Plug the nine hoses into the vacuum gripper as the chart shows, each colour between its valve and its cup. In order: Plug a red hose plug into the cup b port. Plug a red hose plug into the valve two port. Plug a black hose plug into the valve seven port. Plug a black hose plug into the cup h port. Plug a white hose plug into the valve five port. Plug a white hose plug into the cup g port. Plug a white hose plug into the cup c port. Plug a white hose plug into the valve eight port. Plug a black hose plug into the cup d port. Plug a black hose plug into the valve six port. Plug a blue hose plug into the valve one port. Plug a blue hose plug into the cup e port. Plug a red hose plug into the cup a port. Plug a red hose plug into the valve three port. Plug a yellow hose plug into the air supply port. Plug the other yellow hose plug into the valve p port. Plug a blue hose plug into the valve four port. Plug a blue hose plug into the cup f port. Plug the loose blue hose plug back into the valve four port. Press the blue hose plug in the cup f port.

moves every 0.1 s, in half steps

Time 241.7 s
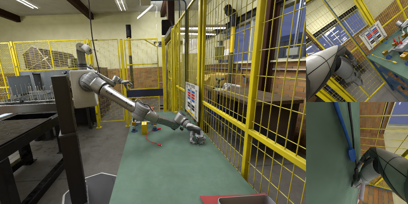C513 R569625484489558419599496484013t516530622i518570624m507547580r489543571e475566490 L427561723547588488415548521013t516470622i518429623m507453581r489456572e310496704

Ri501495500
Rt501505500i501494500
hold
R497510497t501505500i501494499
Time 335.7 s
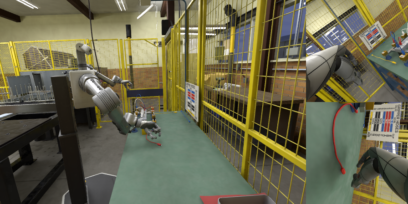C513 R503613488562557446567496574013t516531622i518571623m507547580r489544572e442534426 L427560722546588488415548521012t516469622i518429623m507453580r489456571e310495702

R510556478500498500500
R503550486e500528506
R500538494e504526509
R500528498
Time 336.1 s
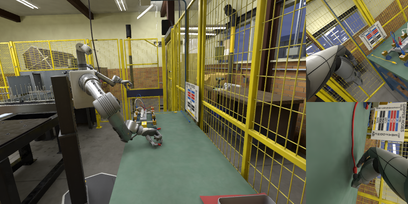C513 R505624486563557447567496575013t516531622i518571623m507547580r489544572e442540427 L427560721546588488415548521012t516469622i518429623m507453580r489456571e310495702

R499516498
Rt500501501i500499500
Rt500504501i500496500
hold
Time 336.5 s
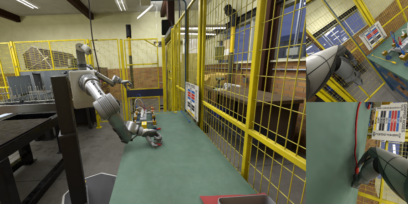C513 R505625486563557447566497575013t516530622i518570623m507547580r489544572e442541427 L426560722546588488415548521012t516469622i518429623m507453580r489456571e310495702

Ri501495500
R499512498t501504500i501495500
Rt501505500i501495500
Ri501495500
Ri501494500
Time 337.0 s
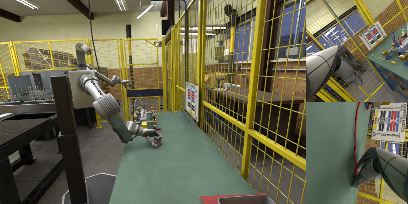C513 R505625486563557447566496575010t516531622i518567624m507547580r489544572e442541427 L426560722547588488415548521012t516469622i518429623m507453580r489456571e310495702

R499510496t501505500
R497502495t501505500i501493499
R498492493t501505500i501493499
R498480493500500500500t501505500i501493499
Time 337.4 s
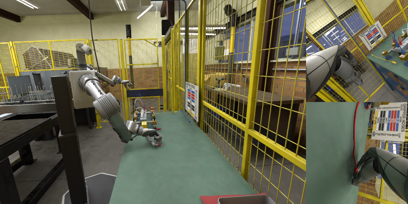C513 R505624486563557447566496575003t517535623i519562625m507547580r489544572e442540427 L427560722546588488415548521012t516469622i518429623m507453580r489456571e310495702

R497464497t501504499i501496498r500500499
R496454499t501509497i502492495m500500497r500500497
R498452500t501514494i502487492
R498468500t501514494i502487492m500500496r500500497
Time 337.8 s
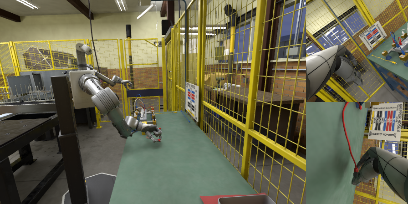C513 R504615485563557447566496575002t517537622i519561624m507547577r489544569e442533425 L427560722546588488415548521012t516469622i518429623m507453580r489456571e310495702

Rt502515495i503486493m500500497r500500497
Rt501514495m500500497r500500497
Rt501514495m500500497r500500497
R502496500t501514495m500500497r500501497
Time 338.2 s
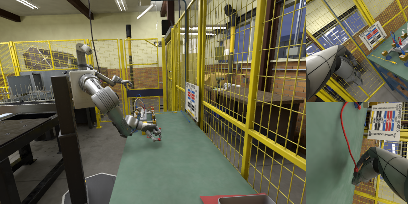C513 R504615485563557447566496575001t517537622i520561624m507548573r489544565e442532425 L427560721546588488415548521012t516469622i518429623m507453580r489456571e310495702

R524484504504502501500t501514495m500500497r500501497
R549472510508506502500
R573460514514508503500t501514495m500500497r500501497e526476513
R586452520515508506500
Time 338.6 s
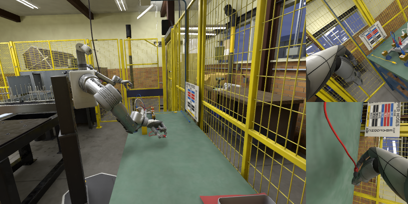C513 R516609488559562448570493571001t517537622i520561624m507548570r489545561e445529427 L427560721546588488415548521012t516469622i518429623m507453580r489456571e310495702

R591444523517508506500
R586440528519508507500t502514495m500501498r500501499
R575432540519508505500
R563426551519506507500
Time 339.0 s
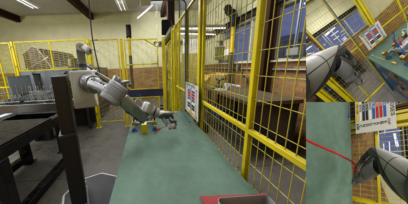C513 R533596495553571453574488566002t517537622i520561624m507549567r489546560e451525430 L427560721546588488415548521012t516469622i518429623m507453580r489456571e310495702

R553422559519506507500
R543420565519506507500e540486531
R534420571519506507500e543490536
R527418573517506506500e541492535
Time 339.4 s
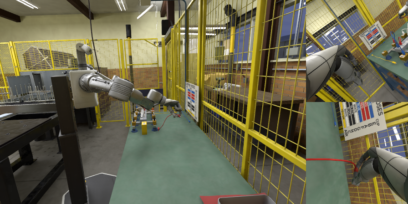C513 R542580510546580461578484560002t517537622i520561624m507549567r489546560e458522436 L427560722546588488415548521012t516469622i518429623m507453580r489456571e310495702

R518420575516506508500e545496542
R514422576516506508500e544498544
R513420578517504506500e544498546
R511424577516504508500e545498551
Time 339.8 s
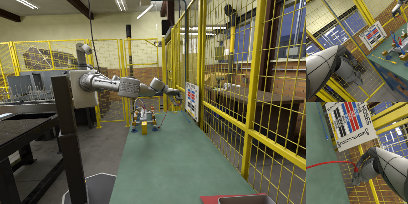C513 R545565527540586469581482555002t517537622i520561624m507549567r489546560e467521445 L427560722546588488415548521012t516469622i518429623m507453580r489456571e310494702

R513424580516504508500e547498557
R514428584516504508500e551494567
R517436587518504509500
R518440589518504509500
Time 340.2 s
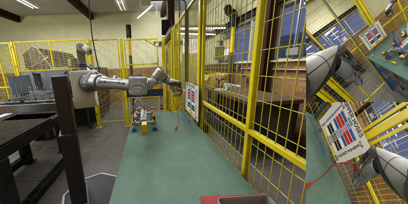C513 R548551545533592479584481550002t517537622i520561624m507549567r489546560e477520458 L427560722546588488415548521012t516469622i518429623m507453580r489456571e310495702

R520448590518502511500
R520456592518502511500
R521464596518502511500
R522470599516502508500
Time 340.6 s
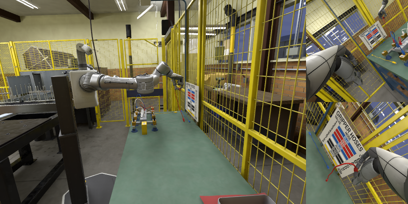C513 R552543563525596489587483547002t517537622i520561624m507549567r489546560e486520475 L427560722546588488415548521012t516469622i518429623m507453580r489456571e310495702

R526478600516502508500
R526486600516500510500
R526494600518500511500e520500598
R524500599518500509500
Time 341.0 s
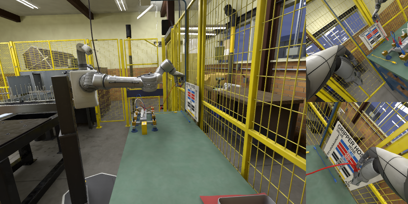C513 R558540588515599501589486544002t517537622i520561624m507549567r489546560e491520496 L427560722546588488415548521012t516469622i518429623m507453580r489456571e310495702

R522506601518500509500t504515495i501487494
R515512603518500511500
R506524599517500513500
R495534592519500513500
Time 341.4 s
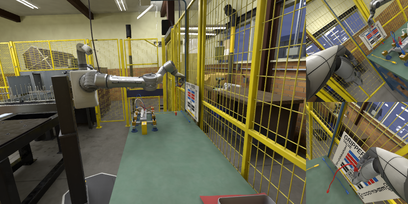C513 R560544610505599513590490543002t517537622i519562624m507549567r489546560e492522516 L427560722546588488415548521012t516469622i518429623m507453580r489456571e310494702

R478550579519498513500
R462562567519498513500e491542537
R448574551517498515500
R438576540515498514500
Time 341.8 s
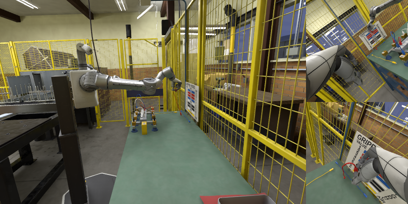C513 R553555624496597523590494543002t517537622i519562625m507549567r489546560e490530524 L427560722546588488415548521012t516469622i518429623m507453580r489456571e310494702

R431576534515496514500
R427570537515496514500
R422562540515496514500
R418556539513496516500
